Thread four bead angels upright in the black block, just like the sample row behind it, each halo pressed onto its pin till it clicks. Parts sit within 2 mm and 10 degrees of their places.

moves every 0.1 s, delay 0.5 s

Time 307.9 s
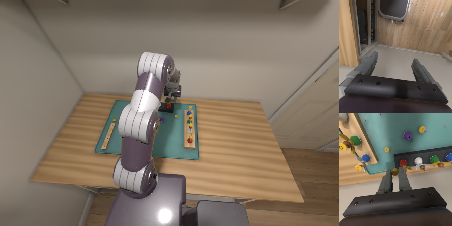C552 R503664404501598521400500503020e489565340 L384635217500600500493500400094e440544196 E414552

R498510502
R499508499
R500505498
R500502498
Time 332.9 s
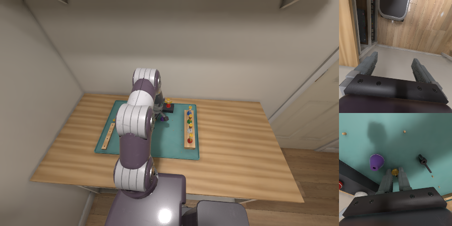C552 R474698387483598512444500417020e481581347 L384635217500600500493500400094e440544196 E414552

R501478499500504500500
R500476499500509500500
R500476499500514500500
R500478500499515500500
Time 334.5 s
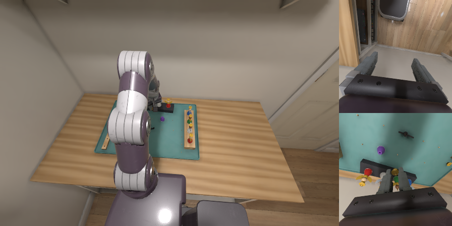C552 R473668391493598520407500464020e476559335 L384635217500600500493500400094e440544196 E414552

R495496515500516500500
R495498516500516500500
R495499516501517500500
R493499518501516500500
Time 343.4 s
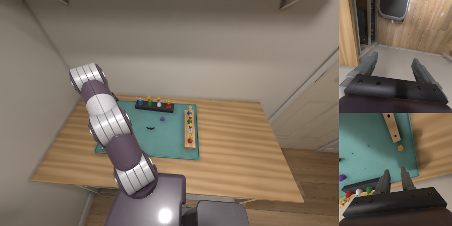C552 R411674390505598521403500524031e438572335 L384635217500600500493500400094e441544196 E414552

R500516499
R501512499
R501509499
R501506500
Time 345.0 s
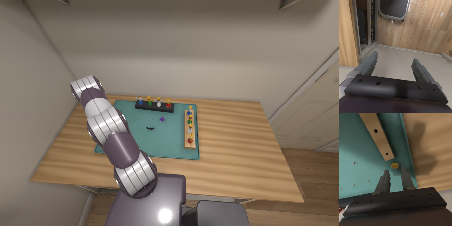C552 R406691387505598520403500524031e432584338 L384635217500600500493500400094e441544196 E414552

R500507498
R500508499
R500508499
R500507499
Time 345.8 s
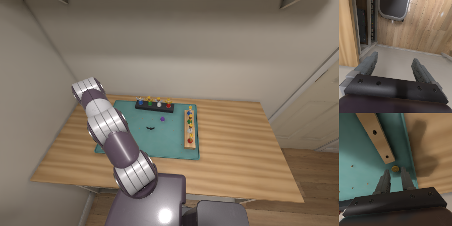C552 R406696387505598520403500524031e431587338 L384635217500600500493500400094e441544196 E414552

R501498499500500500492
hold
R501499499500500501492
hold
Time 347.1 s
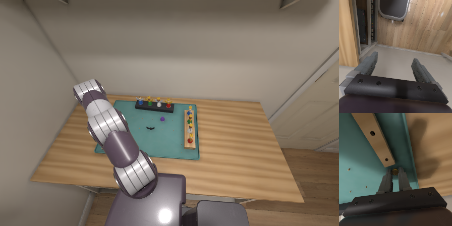C552 R406698387505598520403500524020e431589339 L384635217500600500493500400094e441544196 E414552

R501478499
R501475499500498500500
R501471500500496500500
R502468502500495500500
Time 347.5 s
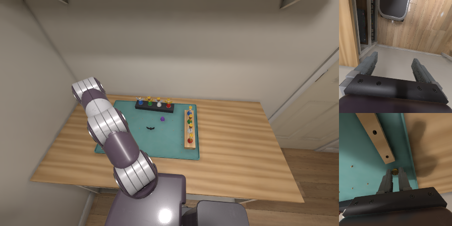C552 R406693387505598520403500524020e432585338 L384635217500600500493500400094e441544196 E414552

R505467504500494500500
R510467507500492500500
R516469511500490499500
R522476515500490499500
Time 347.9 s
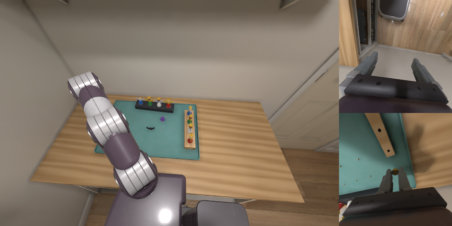C552 R406682387504598521402500521020e434577335 L384635217500600500493500400094e441544196 E414552

R527483518500489500500
R529490521500489500500
R529495522500489499500
R529497522500489499500
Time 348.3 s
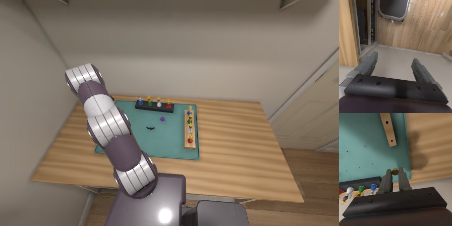C552 R410668391502598521400500508020e440568333 L384635217500600500493500400094e441544196 E414552

R529498521501489500500
R530499521501490500500
R530499521500492500500
R527499520500493500500
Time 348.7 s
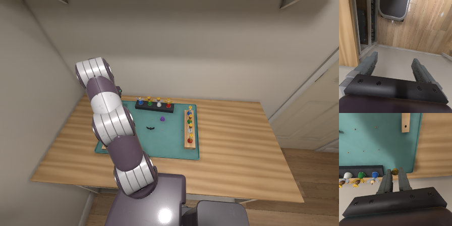C552 R422663400498598521400500491020e448567337 L384635217500600500493500400094e441544196 E414552

R524499519501495500500
R522499517501497500500
R519501514
R515505512
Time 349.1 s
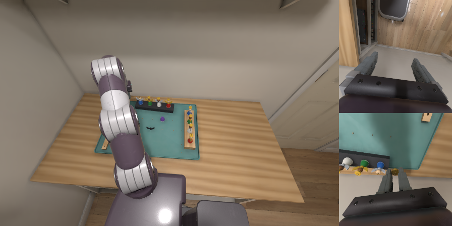C552 R435663410495598520403500476020e455569343 L384635217500600500493500400094e441544196 E414552

R511509508
R506511503
R502510500
R500507499
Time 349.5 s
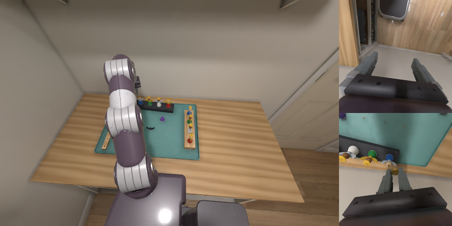C552 R445664418494598520404500471020e461574347 L384635217500600500493500400094e441544196 E414552

R500504499
R500502499
hold
hold
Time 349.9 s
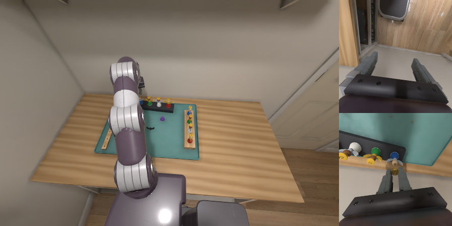C552 R447669421494598520404500471020e462578350 L384635217500600500493500400094e440544196 E414552

hold
R501499498
R501500498
R500501498
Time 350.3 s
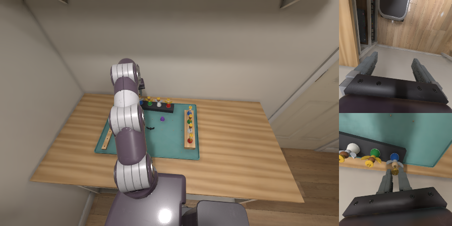C552 R447670421494598520404500471020e462579350 L384635217500600500493500400094e441544196 E414552

R500501498
R501501499
R501501499
R501501499
R501501499
R501501499
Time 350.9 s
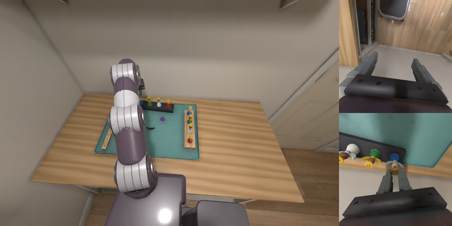C552 R447671420494598520404500471020e462579350 L384635217500600500493500400094e441544196 E414552

R500501499
R500501499
R501501499
R501501499
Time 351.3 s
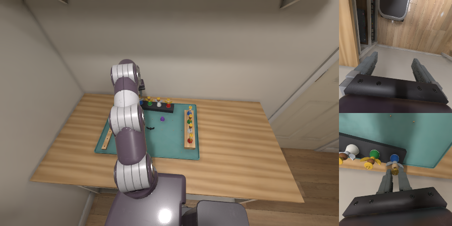C552 R447672420494598520404500471020e462580350 L384635217500600500493500400094e441544196 E414552

R501501498
R501501499
R500502499
hold
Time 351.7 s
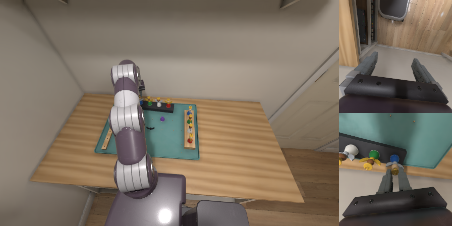C552 R447673420494598520404500471020e462580351 L384635217500600500493500400094e441544196 E414552

R500503499
hold
R500499499
hold
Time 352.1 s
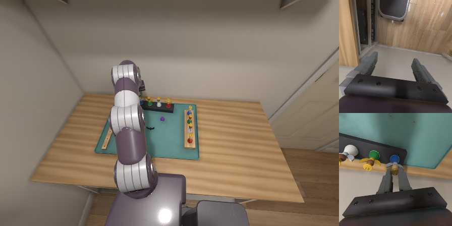C552 R447674421494598520404500471020e462581351 L384635217500600500493500400094e440544196 E414552

hold
hold
hold
hold
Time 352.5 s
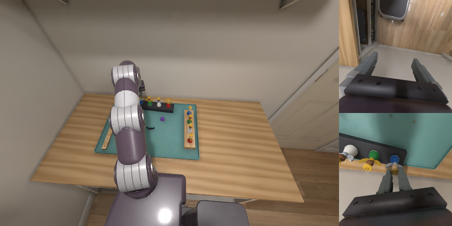C552 R447674421494598520404500471020e461581351 L384635217500600500493500400094e440544197 E414552

R501499499
hold
R501497498
hold
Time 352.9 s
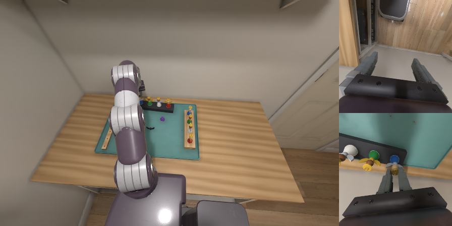C552 R447674421494598520404500471020e461581351 L384635217500600500493500400094e440544196 E414552

R500496499
hold
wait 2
R501500499
R501501498
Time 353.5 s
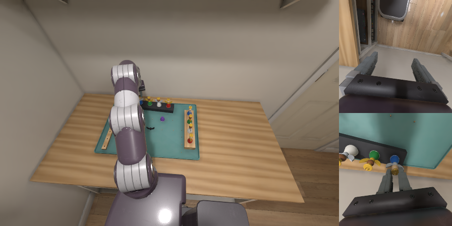C552 R447673420494598520404500471020e462580350 L384635217500600500493500400094e441544196 E414552

R501501498
hold
R500500499
hold
hold
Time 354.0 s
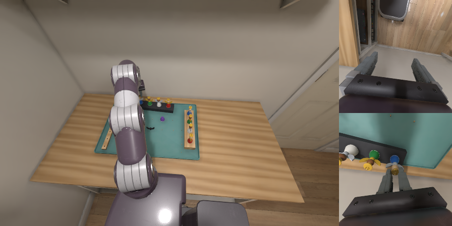C552 R447673420494598520404500471020e462580351 L384635217500600500493500400094e441544196 E414552

hold
hold
R501499499500500500515
R501499499500500500511
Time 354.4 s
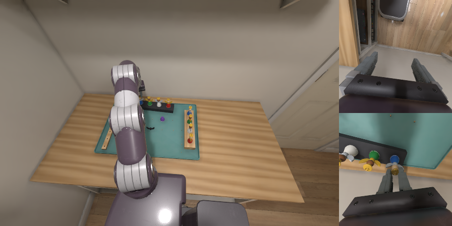C552 R447674420494598520404500471020e461581351 L384635217500600500493500400094e441544196 E414552

hold
hold
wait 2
R500495499
R501490498
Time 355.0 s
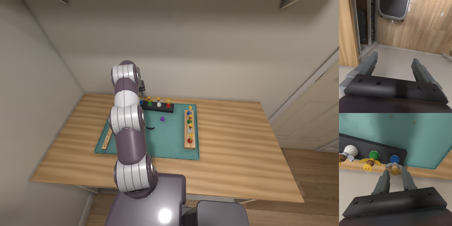C552 R447674420494598520404500471031e462581351 L384635217500600500493500400094e441544196 E414552

R501487498
R501484499
R501480499
R502478497500501500512
R505477493500503500500
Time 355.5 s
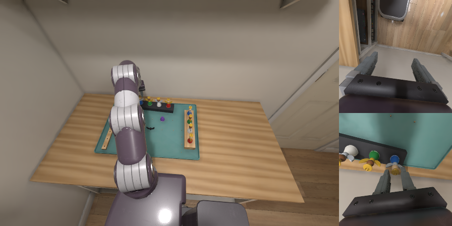C552 R447673420494598520404500471031e462579350 L384635217500600500493500400094e441544196 E414552

R510478487500506500518
R515479482500508500500
R519480477500510500518
R520482476500511500500
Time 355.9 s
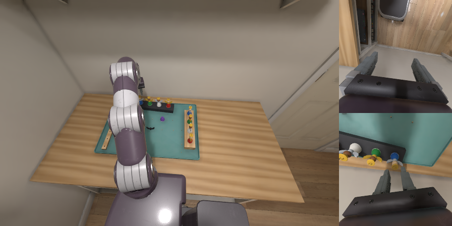C552 R448665420494598520404500471036e462575348 L384635217500600500493500400094e441544196 E414552

R518485477499511500515
R517487478499510500500
R516487480499508500500
R514488481499507500500
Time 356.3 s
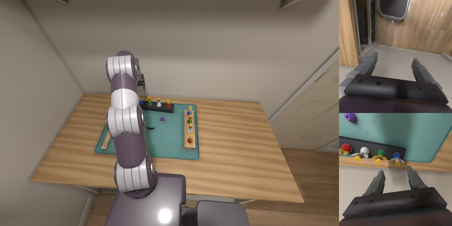C552 R452656414496598521402500481075e465564341 L384635217500600500493500400094e441544196 E414552

R512489484499505499500
R511490487
R509492489500501500500
R507494491
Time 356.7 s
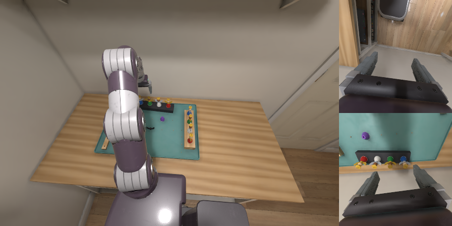C552 R460650404499598522400500497094e468556333 L384635217500600500493500400094e440544196 E414552

R505495492
R503497495
hold
hold
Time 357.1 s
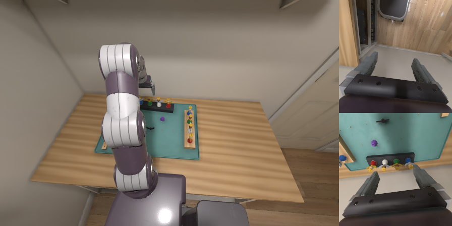C552 R465645398501598521400500503094e470551327 L384635217500600500493500400094e440544196 E414552

hold
hold
hold
hold
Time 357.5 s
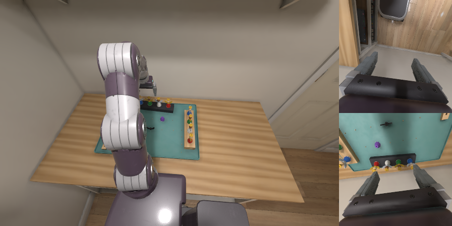C552 R467644396501598522400500503094e471550326 L384635217500600500493500400094e440544196 E414552

hold
hold
hold
hold
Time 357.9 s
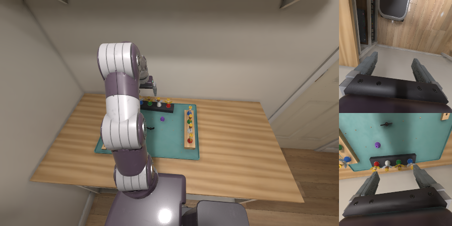C552 R467644396501598521400500503094e471550326 L384635217500600500493500400094e440544196 E414552

hold
hold
hold
hold
